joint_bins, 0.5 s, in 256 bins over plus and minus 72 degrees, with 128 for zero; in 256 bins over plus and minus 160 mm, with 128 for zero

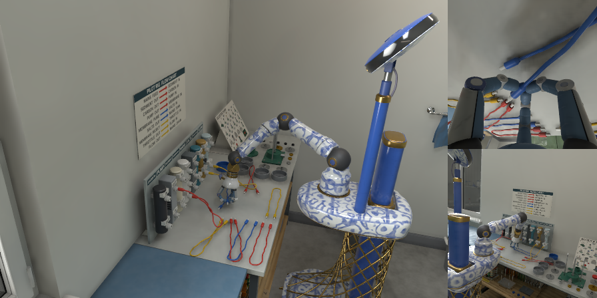R joints 32 68 52 91 -55 44 -167, 587 68 38, 7 21 -97, -91 -39 -15, 8, tips 0 -14 130, 8 9 130, -4 9 130. Torso joints 593. Base. Camera 150 1716 1158, 25 -87 -43, -96 -28 2

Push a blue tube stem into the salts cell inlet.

124 102 109 140 135 104 202 30 128 130 126 125 126 123 131 127 124 128 128 128 128
